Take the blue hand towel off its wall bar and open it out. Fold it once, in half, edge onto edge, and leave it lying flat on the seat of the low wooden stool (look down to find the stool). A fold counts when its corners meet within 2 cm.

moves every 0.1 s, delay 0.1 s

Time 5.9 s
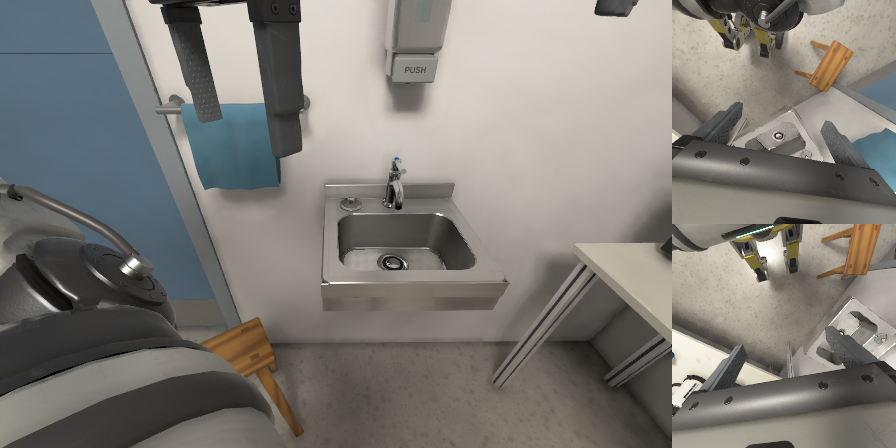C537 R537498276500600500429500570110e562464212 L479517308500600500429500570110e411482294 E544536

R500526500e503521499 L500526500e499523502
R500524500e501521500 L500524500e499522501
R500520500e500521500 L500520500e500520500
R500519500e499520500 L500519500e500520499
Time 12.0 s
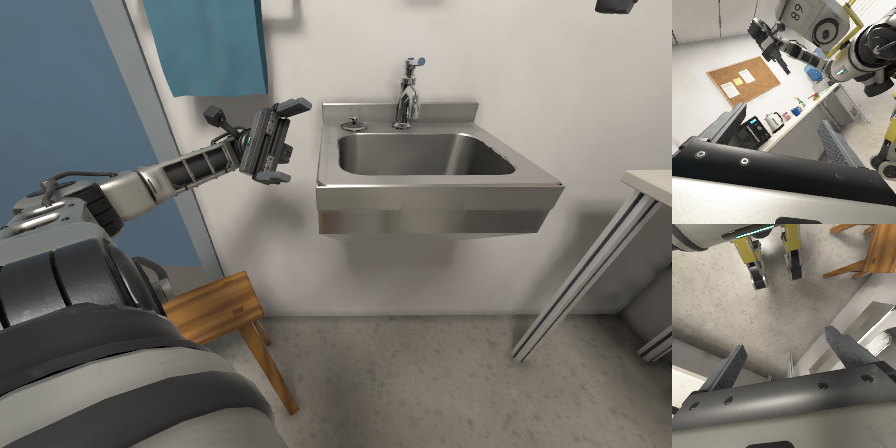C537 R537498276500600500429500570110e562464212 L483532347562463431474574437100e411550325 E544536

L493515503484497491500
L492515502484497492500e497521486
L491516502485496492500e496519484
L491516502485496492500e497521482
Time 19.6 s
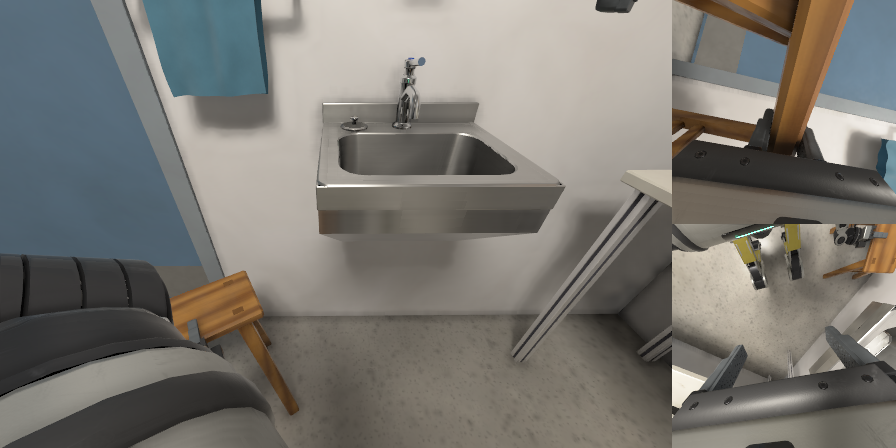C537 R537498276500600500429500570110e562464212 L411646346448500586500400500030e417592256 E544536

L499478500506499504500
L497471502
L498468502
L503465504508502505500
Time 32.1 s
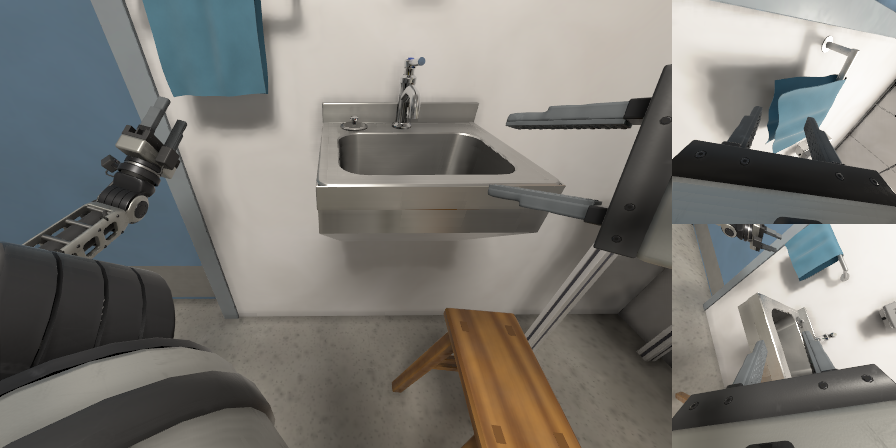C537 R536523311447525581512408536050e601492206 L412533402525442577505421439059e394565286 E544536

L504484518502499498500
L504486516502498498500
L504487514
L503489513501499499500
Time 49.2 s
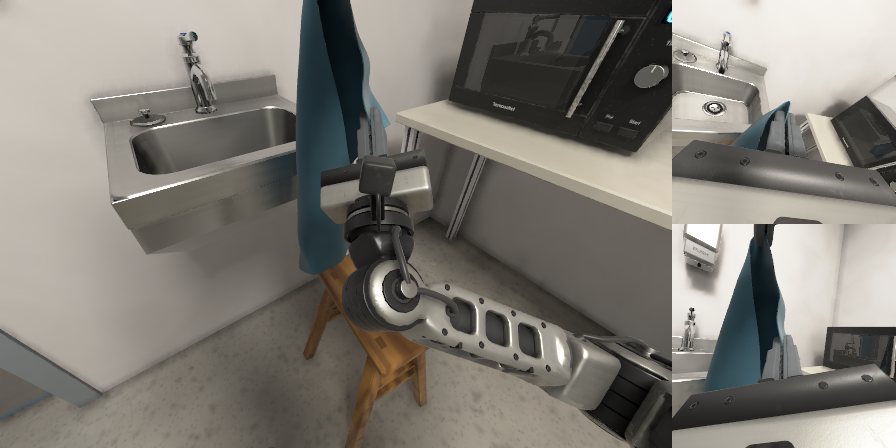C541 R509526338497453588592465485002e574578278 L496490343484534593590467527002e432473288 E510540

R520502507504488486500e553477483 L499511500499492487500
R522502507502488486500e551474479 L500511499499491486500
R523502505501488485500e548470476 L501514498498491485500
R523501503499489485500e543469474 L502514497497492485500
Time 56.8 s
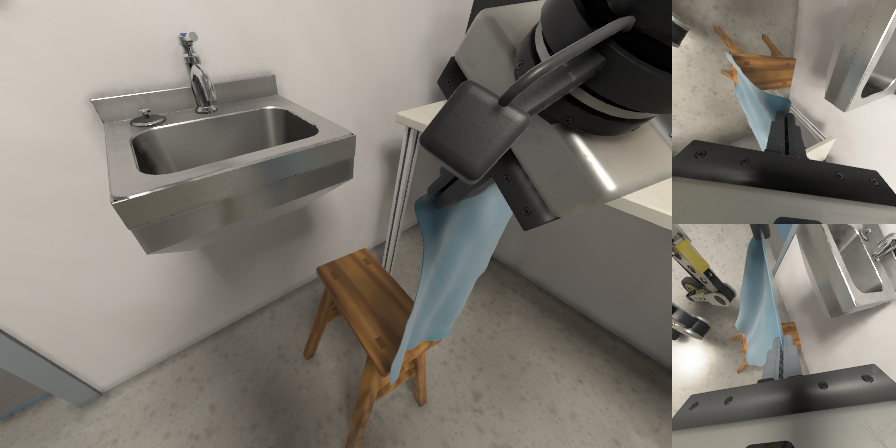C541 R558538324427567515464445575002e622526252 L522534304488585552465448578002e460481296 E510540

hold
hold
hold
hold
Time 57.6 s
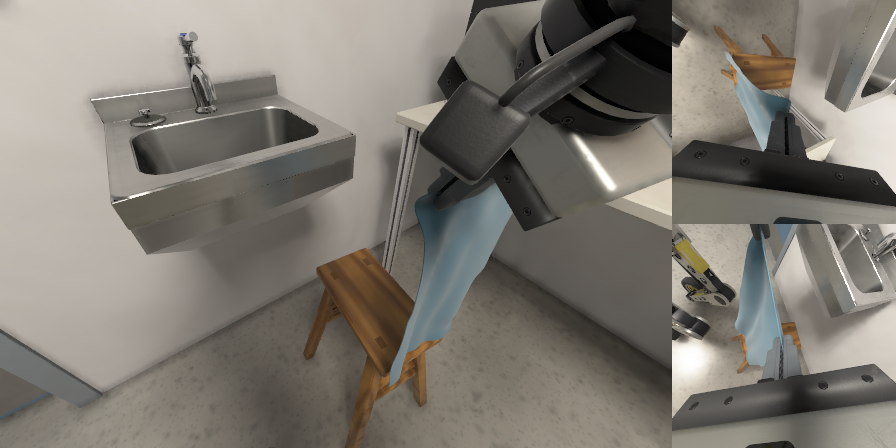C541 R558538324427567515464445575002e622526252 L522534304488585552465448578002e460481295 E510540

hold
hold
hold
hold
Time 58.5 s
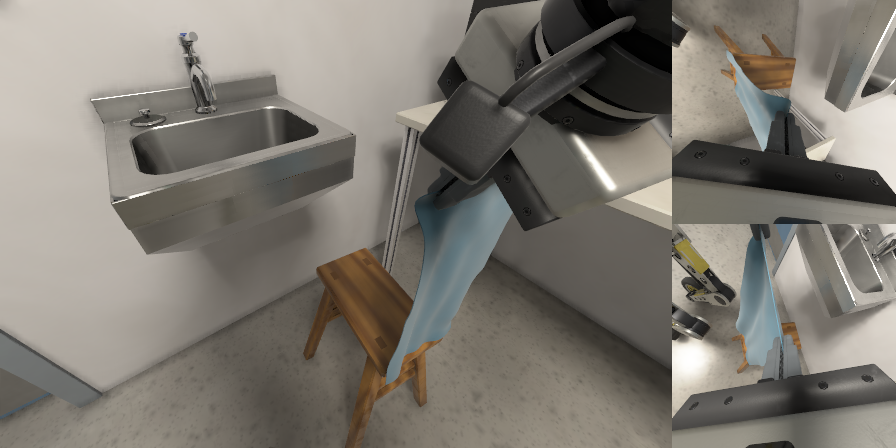C541 R558538324427567515464445575002e622526252 L522534304488585552465448578002e460481296 E510540

R494505509 L493504509500498501500
R491507513501499500500 L491506514500498501500
R490508515502498500500 L490507516501498501500
R489509518503498500500 L488508518502498502500
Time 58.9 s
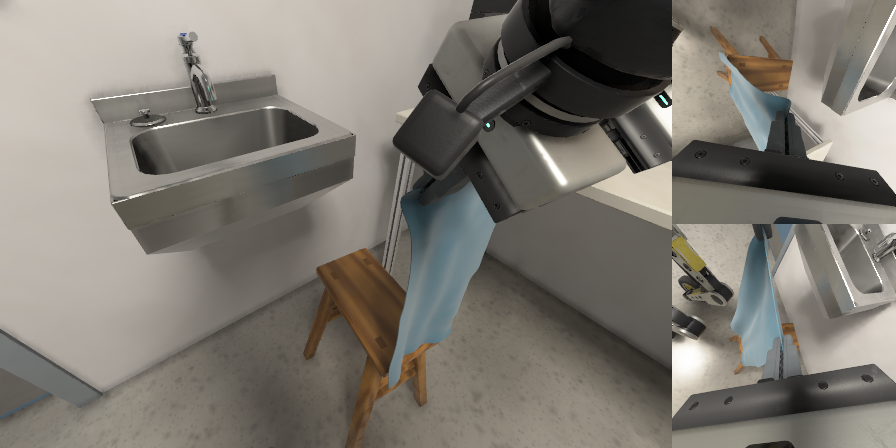C541 R555540328427567514463444574002e620527256 L519536309486585551464447577002e458482297 E510540

R488509520503499501500e492499515 L488509520503498502500
R488509521503500502500 L488509520503499502500
R488509522504500502500 L488510521504499502500e492502503
R487514524505500502500 L487513525506499503500
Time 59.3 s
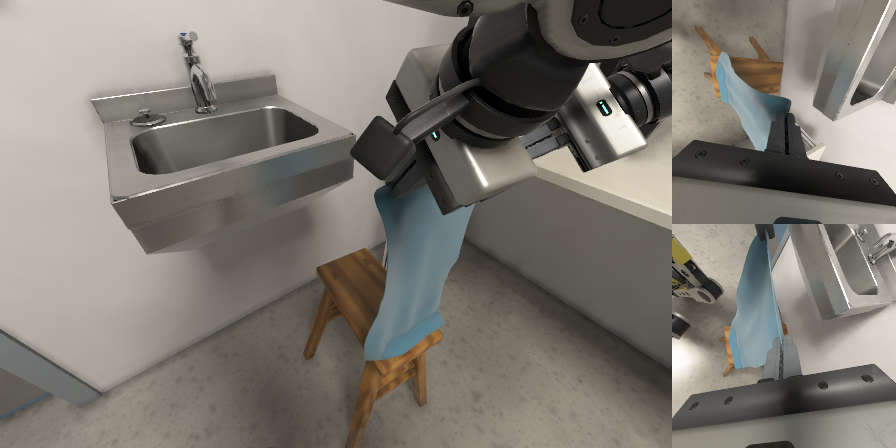C541 R550544337425565516463440571002e617527262 L514540317482582555464443574002e454484300 E510540

R486518527505499502500 L486517527507500504500
R485523529505499503500 L484523529506500504500
R484526529506500503500 L484527529506500503500
R484529528506500503500 L485529528507500504500
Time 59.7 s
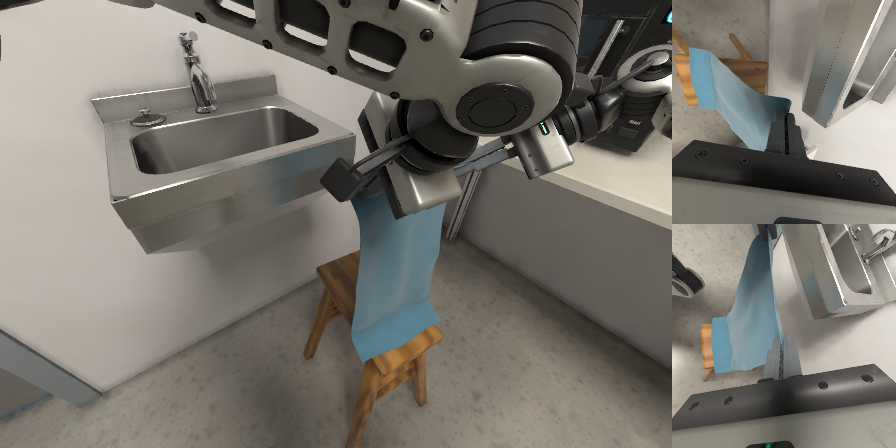C541 R544552349423560520465434566002e612532270 L507549330478575562467434568002e451487302 E510540

R485530527506500503500 L485530526507500504500
R486532526506501502500 L486532526507500504500e503513508
R487533525505501502500 L487532525507500504500e504514508
R487533525505501502500 L487532524507500503500e505517509
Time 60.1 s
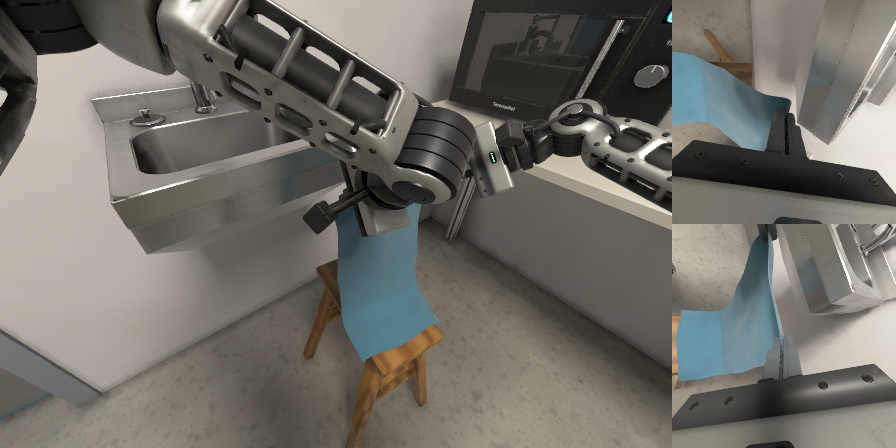C541 R538564359421556524468428561002e605540278 L502561340474568568471427562002e451493307 E510540

R487533525505502502500 L487534524506500503500e506519509
R487533524505502501500 L488534523507500504500
R488534524505502501500 L488534522508499505500
R488535522505503501500 L488535521508498505500e506536513
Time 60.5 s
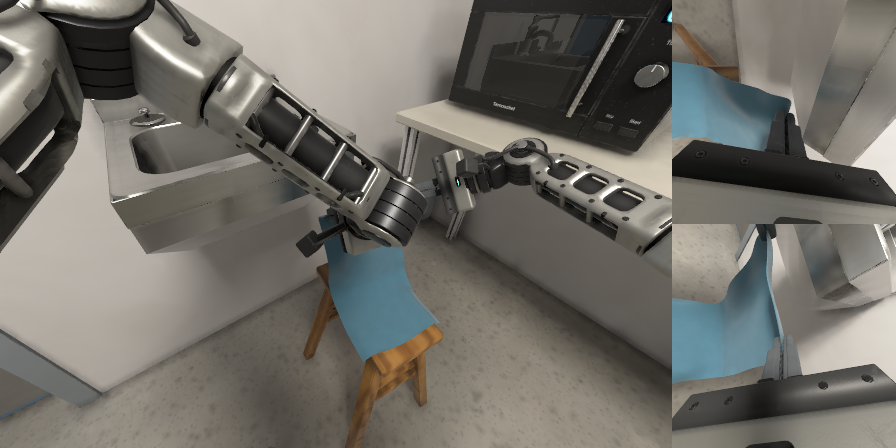C541 R531581371420551530471422556002e595548284 L495577352469558576476418552002e454501311 E510540

R489537520505503501500 L489536519507498504500e500544514
R490537518505504500500 L490538516503496500500e497543511
R493535515505504499500 L494540510499495497500e494540508
R501534501502501499500 L502539496496497496500e497538505
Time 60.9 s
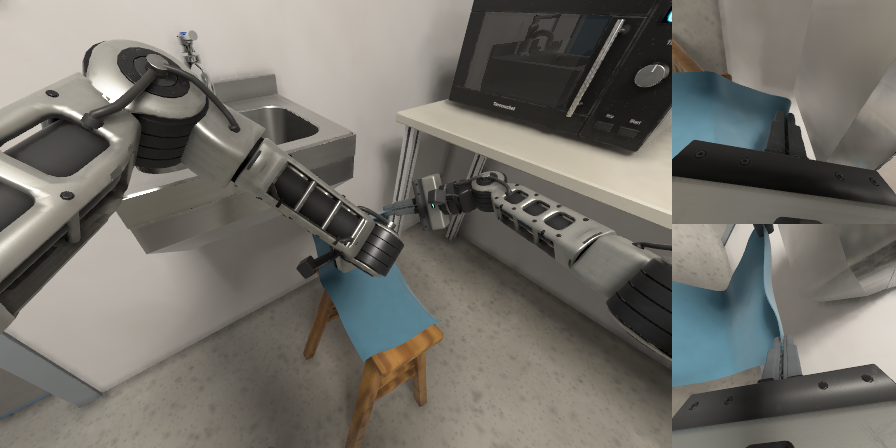C541 R526597379421548538474418551002e582556288 L491594360463552577476414546002e455518316 E510540

R508535486498499499500 L509537483494499496500e502531502
R513533477496498499500 L513534476494500496500e509523499
R513530475497497498500 L514533474495501497500e511522498
R513528476497497498500e515512488 L515533473496501497500e514524496
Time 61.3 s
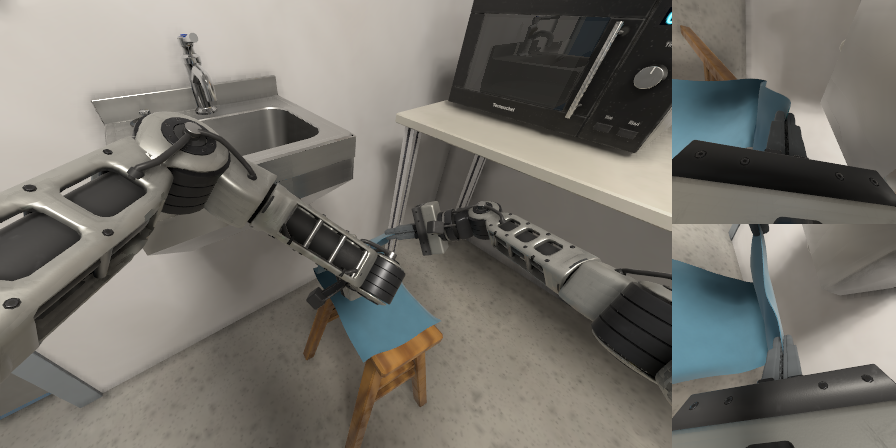C541 R530612373421550535472420553002e580563286 L495610352465560572470420552002e456533317 E510540

R512526478497498499500 L515532473496500497500
R513523477497498499500 L515527473496500497500
R514526475496498499500 L515526473496501497500
R512520477497498499500 L512520478497501497500
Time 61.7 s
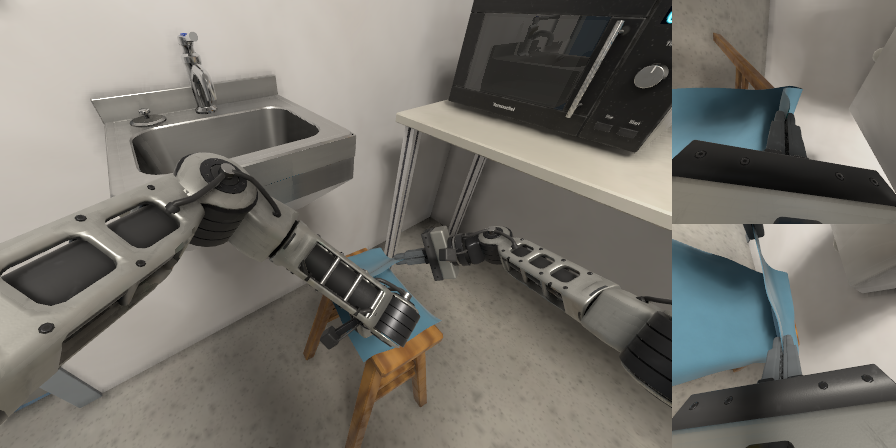C541 R536623363421554530469423556002e587568280 L501623341468565569468424557002e462542315 E510540

R509514481498498500500 L509514483498501498500
R505508490 L505508490498501499500
R502502497
hold
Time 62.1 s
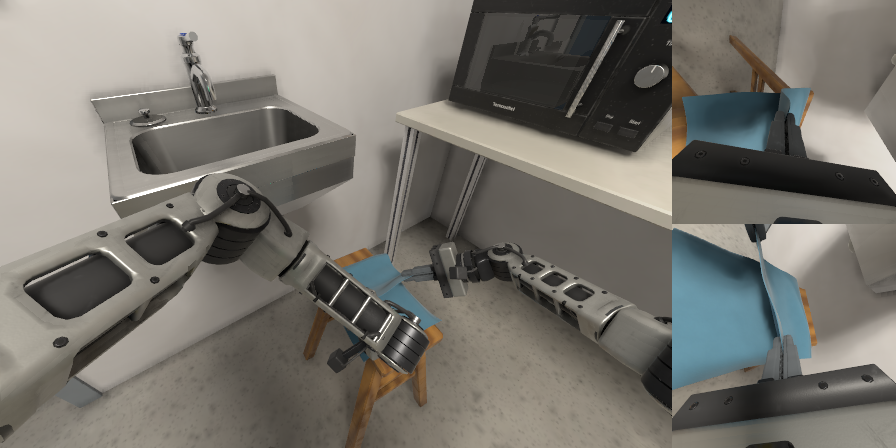C541 R539628357421554527468424557002e590571276 L505629334471568567467427559002e465548313 E510540

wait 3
R500500500 L501500499
R503501495499500500500 L503501496
R508502490499499500500 L506502491500501499500
R511503484499499500500 L509503486
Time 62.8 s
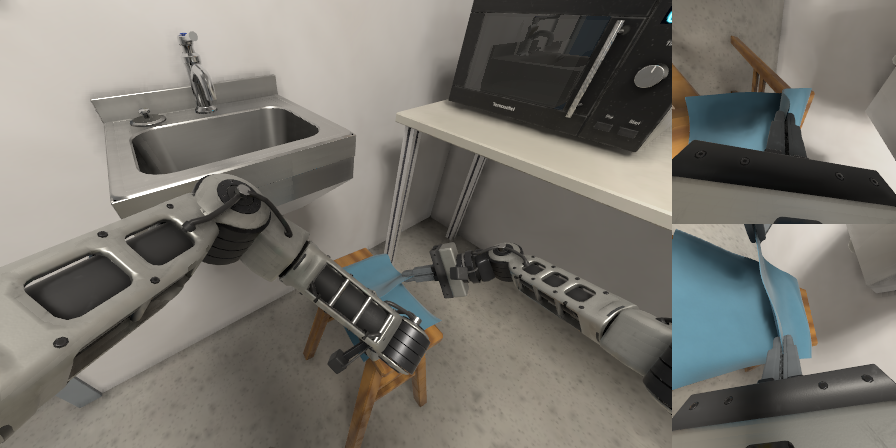C541 R540628356421555527468425557002e591571275 L505629334471568567467427560002e466548313 E510540

R512503480498498501500 L511504483500501499500
R513505479 L512505483499502499500
R511507480498499500500 L511507483499502498500
R510509483498500499500 L509509485499502498500e502514495
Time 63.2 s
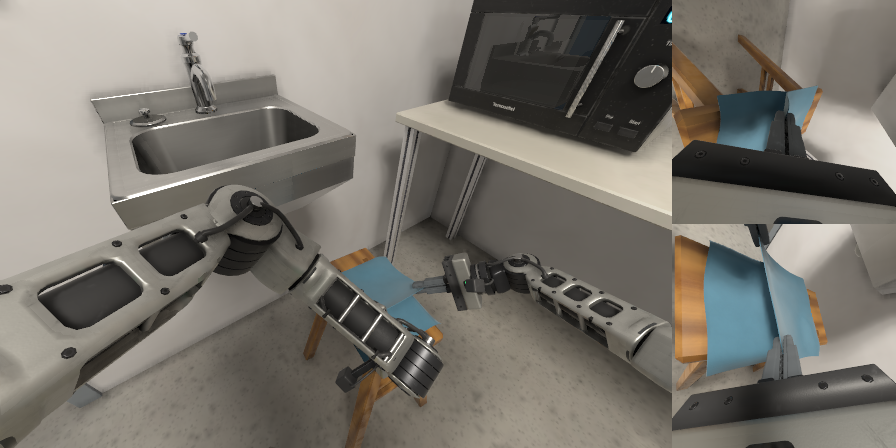C541 R545630348420555524467426558002e598571269 L510630327474569568467428561002e469551311 E510540

R508511486 L507511489498501498500e500515495
R506511490499501499500 L505512491498501498500
R504511492500502498500 L505511492498501498500
R503511493 L504510494498501498500
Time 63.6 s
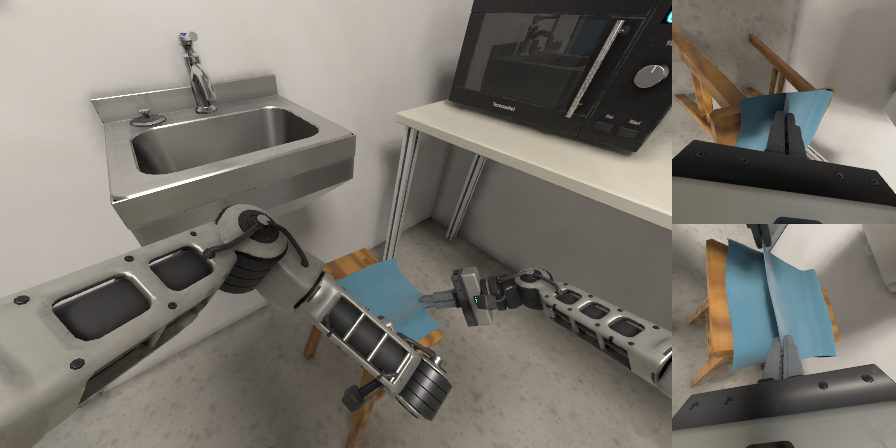C541 R548634342420556523467427560002e601572264 L513634322476571567466430563002e470556308 E510540

R503508496500501499500 L503508495498501498500e496509498
R501504498 L501505497e497509498
hold
hold
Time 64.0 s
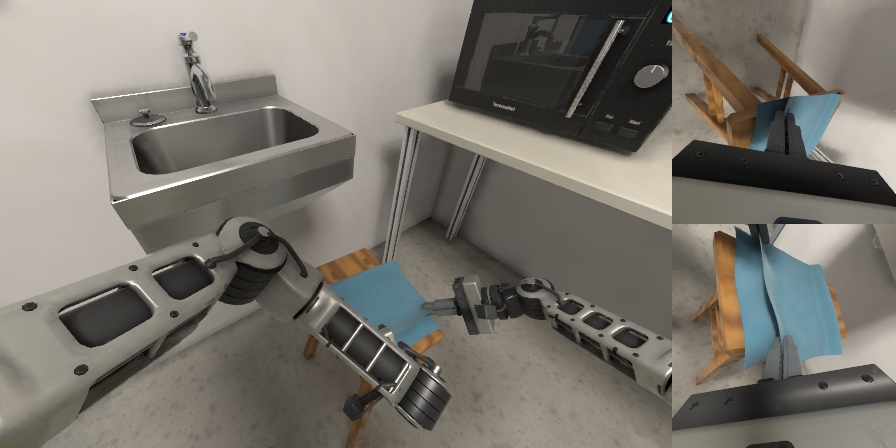C541 R549638340422557525466428561002e602573262 L514638319479573565465432565002e470560307 E510540

R500501500
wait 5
R501499498 L501498499
R501497497 L502496498
R502496496 L502496496
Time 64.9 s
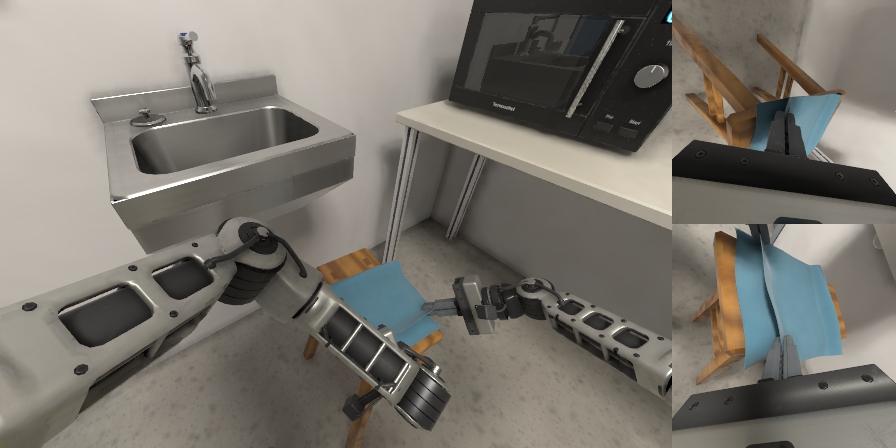C541 R550638339422557525466428561002e602573262 L514638319479573565465432565002e469559307 E510540

R503496496 L502497495
R503498495 L503499494
R502501495 L503502494
R502503496 L503504495
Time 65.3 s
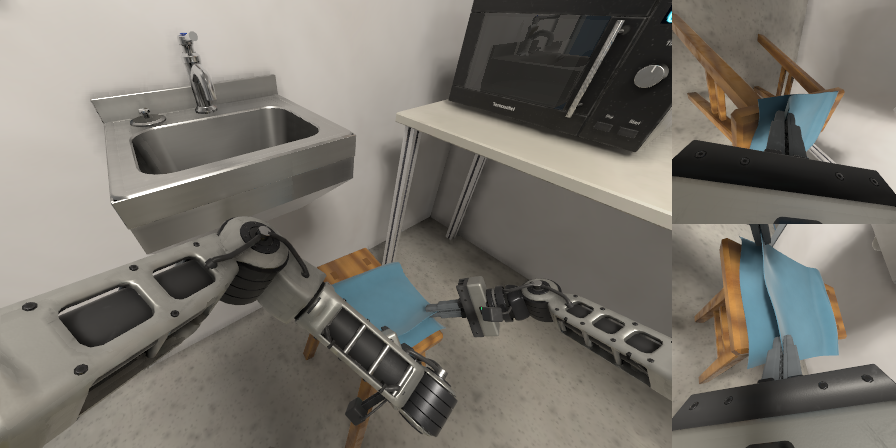C541 R551636337422558525466428561002e604572260 L515637317479573565466432565002e470559307 E510540

R503504497 L502504497
R502503498 L501503498
hold
hold
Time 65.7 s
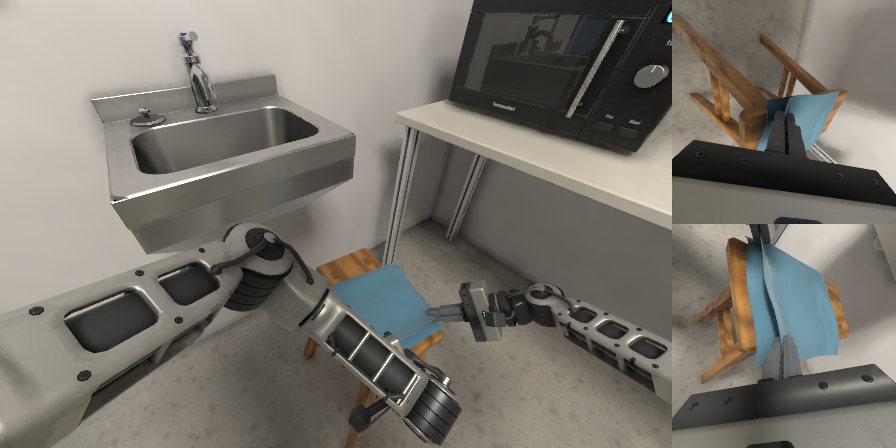C541 R552638336422557525466428561002e605573259 L516638316479573565465432565002e472561306 E510540

hold
R500500500500500499516 L500499501500500500516
R500499500
R500500498 L500499499
R500500498 L500499498
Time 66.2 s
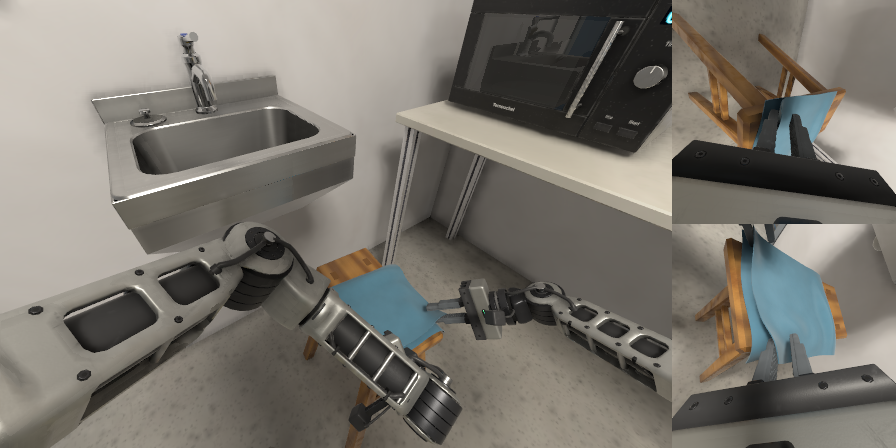C540 R552637337423558526466428560017e605572259 L516637316479572566465432564017e472560306 E510540

R504497496 L501494495500500501500
R509493495500500498500 L503488491500499501500
R514489494501500497500 L505485487500497500500
R516487493502499497500 L505486486499496499500
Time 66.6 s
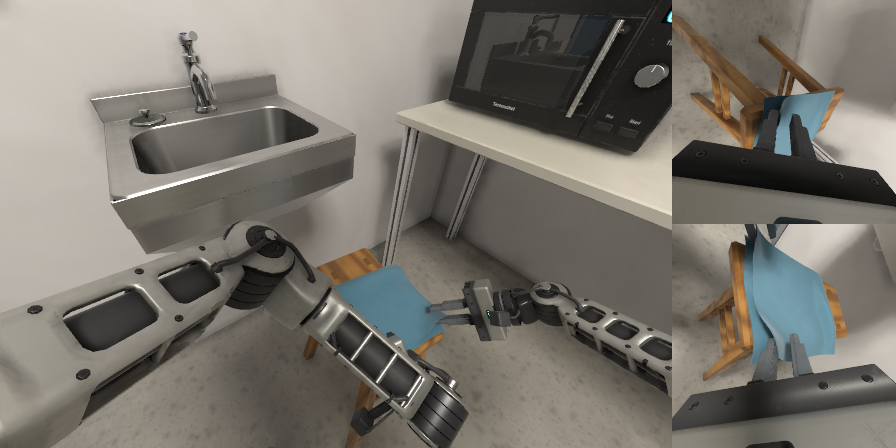C541 R554635335423559525465429561018e607570257 L517635314478573565466432565018e472560306 E510540

R518483492503499498500 L505488484497493497500
R519480492503500498500 L505489483495489494500
R518479492502500498500 L504492485494487492500
R515479492502499498500 L503495488494487492500e496502501
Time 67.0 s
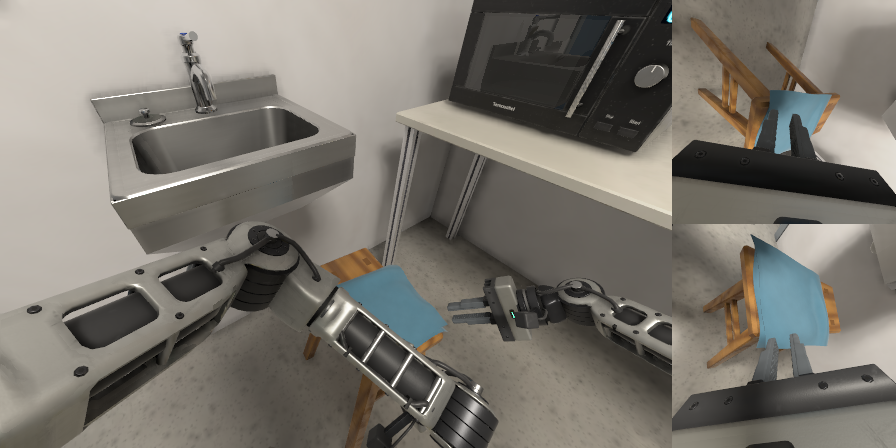C541 R561628331426561527462428558018e614565252 L519629307475576560455436563018e474560305 E510540

R513481492 L504497490493486492500e496502501
R511482492501499499500 L505497492493486491500
R510482493501499499500e509485491 L504498494494486491500
R509483493501499499500 L503498494494486492500
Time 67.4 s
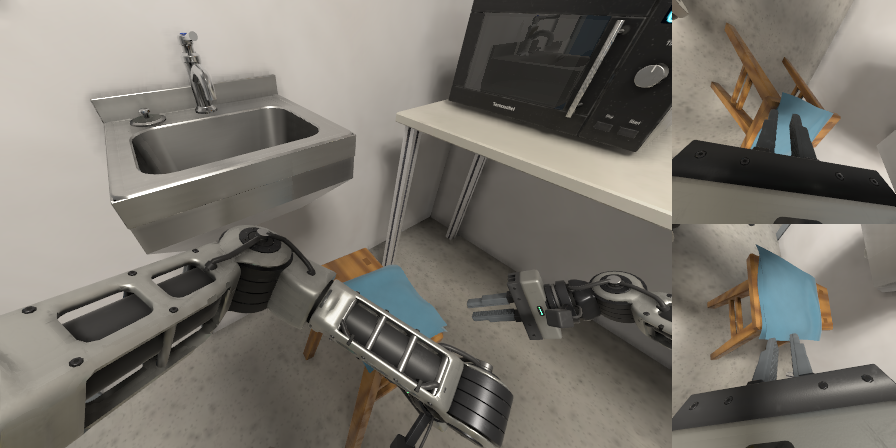C541 R567619328427562528460427556018e619559246 L521627302475585546435450557018e471561306 E510540

R508483493501499500500 L503498494493486492500
R507484492501499500500 L503498496494487492500
R506486493501499499500 L503498497495489494500
R504490495501499499500 L503498498496491496500
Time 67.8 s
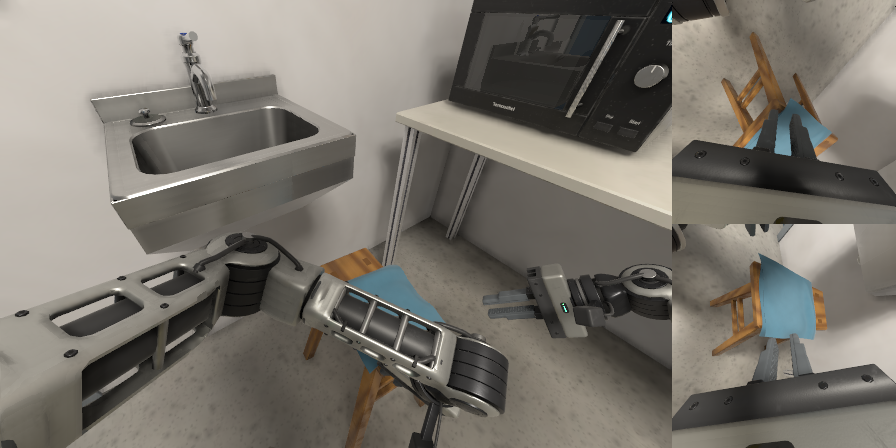C541 R571612325427562528458427554018e622554242 L522626300477592533419464546018e468564306 E510540

R502495497 L501499499498495497500
R501498499 L500500499499498499500
hold
hold
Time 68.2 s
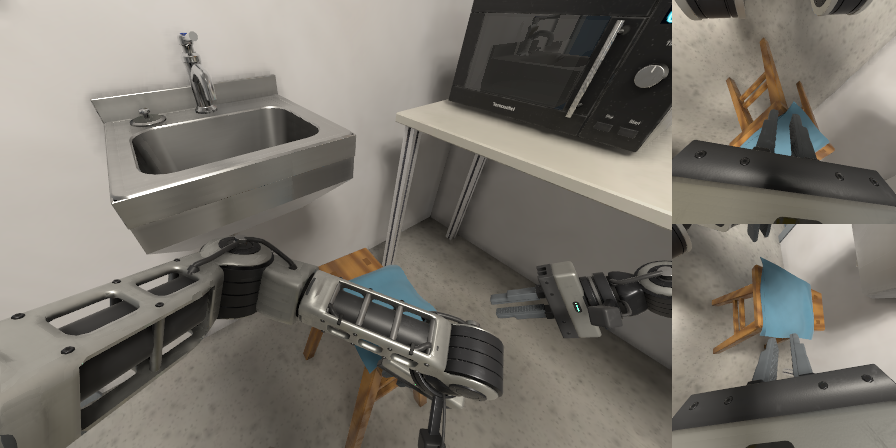C541 R572609323427563528457427553018e623552240 L523626299479594527414469540018e466565306 E510540

R500501500 L503504497498498497532
L507508493495495494500
L510510489492492491500
L511511487490490489500
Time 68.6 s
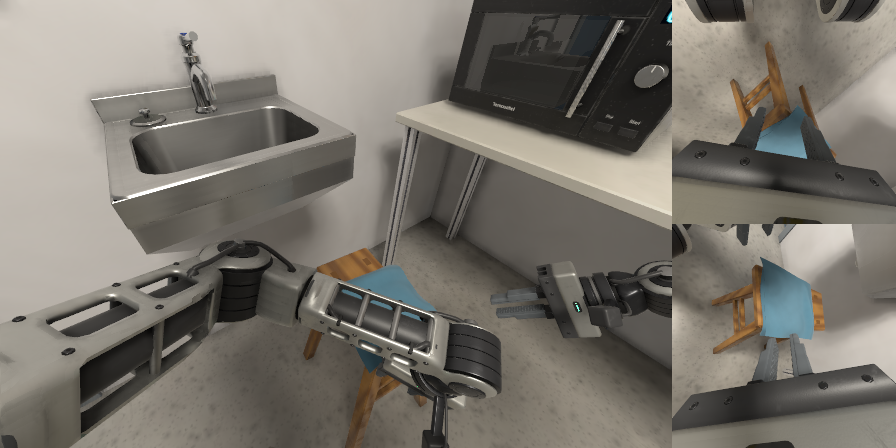C541 R572609323427563528457427553018e623552240 L524627298482596523411474537050e466567305 E510540

L512511486490490489500
L513510486490490489500
L512508488490489489500
L511507490490488489500
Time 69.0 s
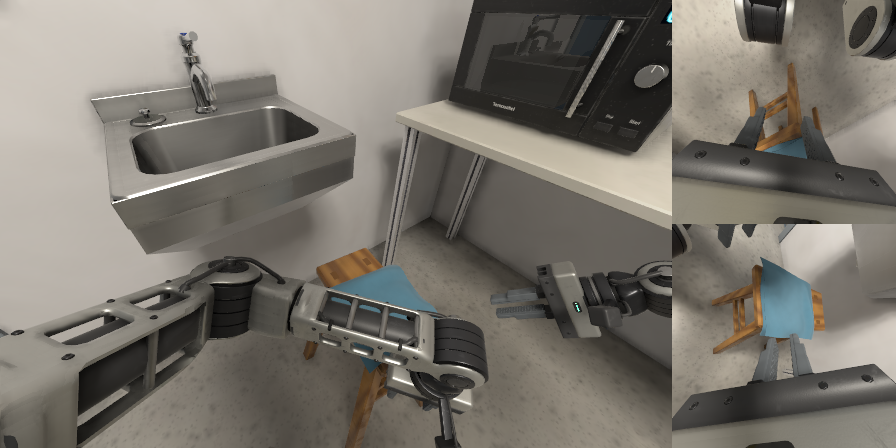C541 R572609323427563528457427553018e623552240 L530632292496600506404494526050e462573303 E510540

L511507490490488489500e488511495
L511506491491489489500
L510505492491489489500
L508504494491488489500
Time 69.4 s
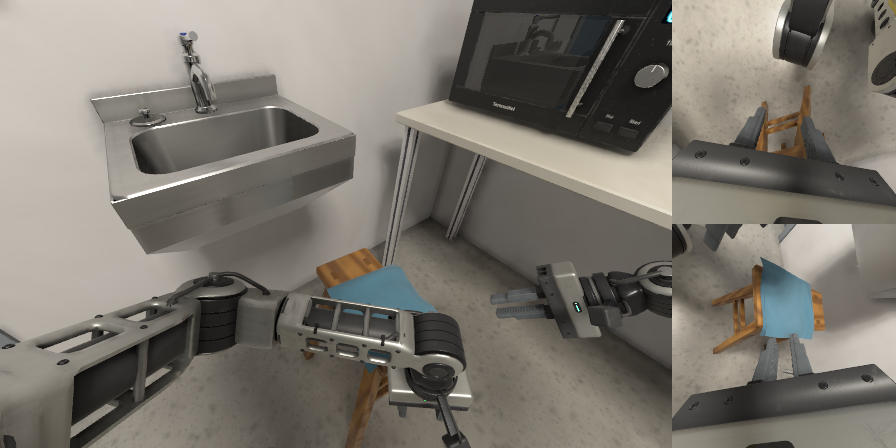C541 R572609323427563528457427553018e623552240 L535635287512599492401513508050e456578300 E510540

L507503495491488489500
L506502497492488488500
L504501499493489487500
L501499501494489487500
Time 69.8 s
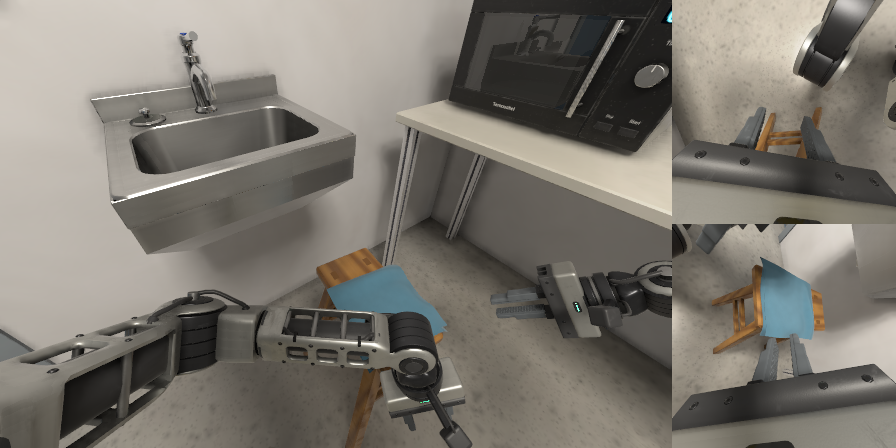C541 R572609323427563528457427553018e623552240 L538636285531594483405529487050e449584296 E510540

L498497503494489487500
L496496505495489486500
L492494507497489485500
L488492509499489485500
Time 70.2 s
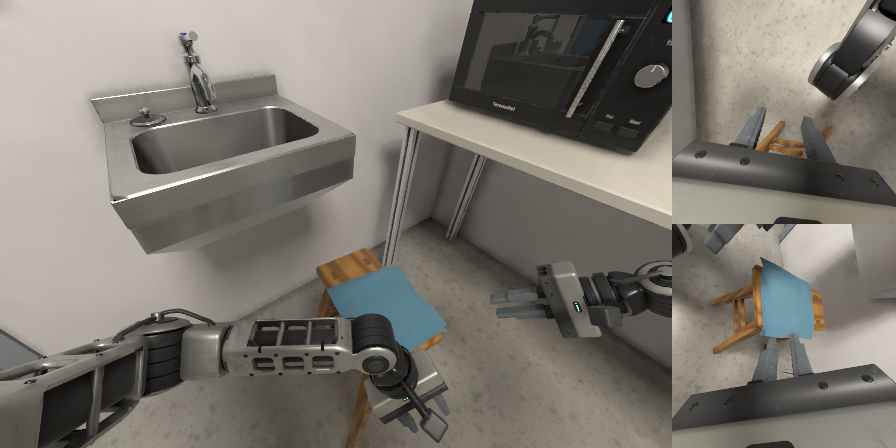C541 R572609323427563528457427553018e623552240 L537635287552583483417546468050e437588291 E510540

L484489511501490485500
L480487511503491485500e459497484
L475486513505492485500
L470485516508493485540
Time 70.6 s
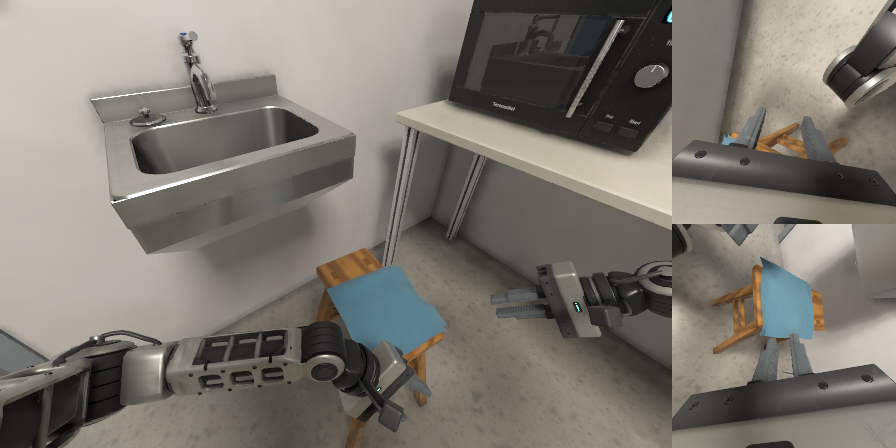C541 R572609323427563528457427553018e623552240 L530631291572569493435563458050e420589284 E510540

L465487519511494487500
L461490520513494488500
L459491522513493489500
L459491524513492489500
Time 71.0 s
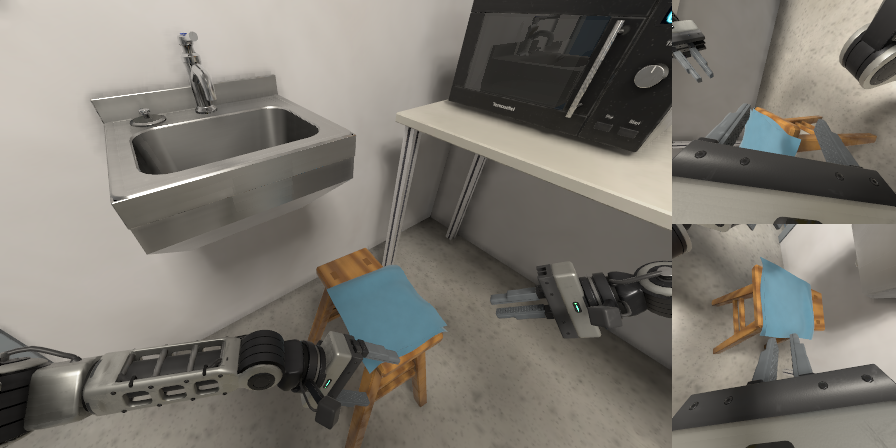C541 R572609323427563528457427553018e623552240 L515625299584553510454581463090e400583275 E510540

L463497528512491490500
L467504534512490491510
L471511540512490492500
L475516544512490494500
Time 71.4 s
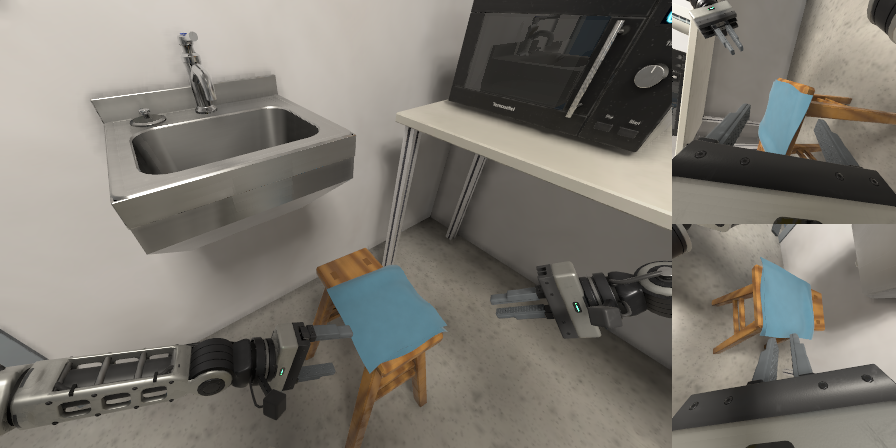C541 R572609323427563528457427553018e623552240 L499624311588536530471592475091e389575270 E510540

L480520546511491495500
L486524544509493495500
L499528535508495494500
L511530524506497494500
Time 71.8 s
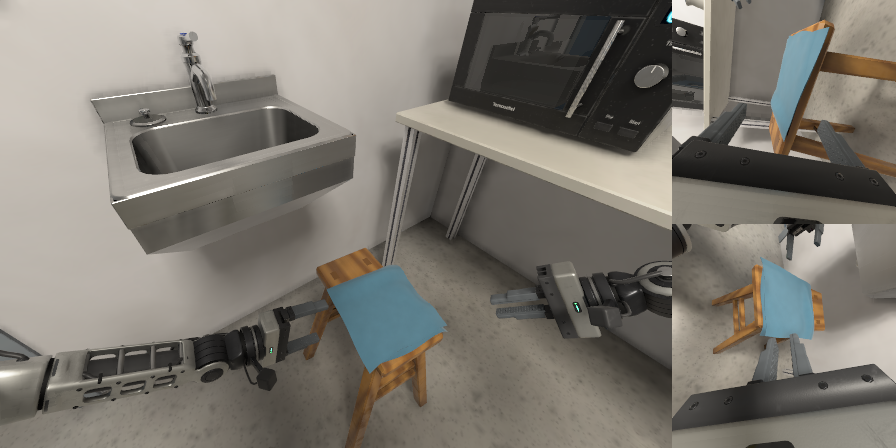C541 R572609323427563528457427553018e623552240 L490632331586522546482598488100e393577274 E510540

L517526513504499494500
L517520505503501495500
L510511500
L503503500
